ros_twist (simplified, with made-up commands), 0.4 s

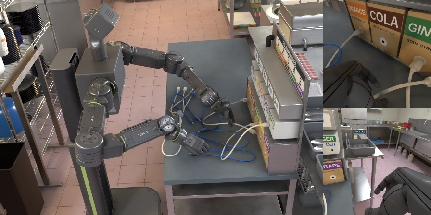R 469 -335 211, 37 44 -82, 77 -64 0, 18, tips 12 18 105, 13 60 105, 6 37 62, -8 34 55, -18 33 50. L 634 36 47, 35 -42 -84, -42 -87 26, 13, tips 13 -22 104, 13 -57 105, 5 -36 63, -8 -34 55, -18 -33 50. Base. Camera 411 -1484 1178, -6 83 -55, 100 2 -9

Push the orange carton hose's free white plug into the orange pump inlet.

right_twist: {linear: {x: 0.000, y: 0.000, z: 0.000}, angular: {x: 0.00, y: 0.00, z: 0.00}}
right_gripper: {position: 0.017}
right_thumb: {thumb_x: 0.000, thumb_y: 0.000, thumb_z: 0.000}
right_index: {index_x: 0.000, index_y: 0.000, index_z: 0.000}
right_middle: {middle_x: 0.000, middle_y: 0.000, middle_z: 0.000}
right_ring: {ring_x: 0.000, ring_y: 0.000, ring_z: 0.000}
right_little: {little_x: 0.000, little_y: 0.000, little_z: 0.000}
left_twist: {linear: {x: 0.001, y: -0.002, z: 0.000}, angular: {x: 0.00, y: 0.00, z: 0.00}}
left_gripper: {position: 0.014}
left_thumb: {thumb_x: 0.000, thumb_y: 0.000, thumb_z: 0.000}
left_index: {index_x: 0.000, index_y: 0.000, index_z: 0.000}
left_middle: {middle_x: 0.000, middle_y: 0.000, middle_z: 0.000}
left_ring: {ring_x: 0.000, ring_y: 0.000, ring_z: 0.000}
left_little: {little_x: 0.000, little_y: 0.000, little_z: 0.000}
cmd_vel: {linear: {x: 0.000, y: 0.000}, angular: {z: 0.000}}
